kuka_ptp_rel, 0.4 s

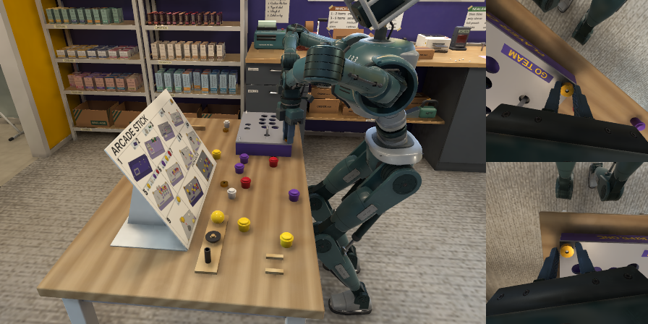R joints 103 40 -103 130 -86 80 -107, 322 -120 73, 0 0 -100, -26 96 0, 32. L joints 119 43 -122 132 -81 68 107, 321 152 70, 0 0 -100, -42 91 0, 23. Torso joints 326. Base. Camera 378 1232 572, 8 -87 -49, -100 -10 0

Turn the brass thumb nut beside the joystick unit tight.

R: GRIP(0.3)
L: GRIP(0.0)
